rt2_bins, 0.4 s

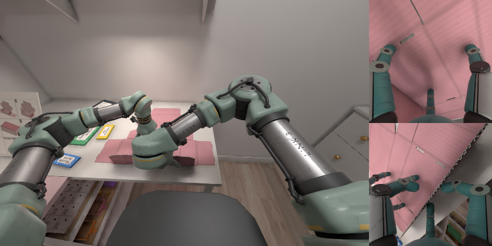R 403 98 62, 49 0 -87, -87 -1 -49, 50, tips 0 -33 134, 27 16 133, -30 17 134. L 516 197 15, 0 0 -100, 100 2 0, 142, tips 0 82 147, 71 -41 146, -71 -41 147. Base. Camera 108 5 518, 75 3 -66, 5 -100 0

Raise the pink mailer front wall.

0 154 126 122 128 128 128 169 128 128 128 129 128 128 129 128 128 128 128 128 128 128 128 0 128 128 128 128 128 128 129 128 128 128 128 128
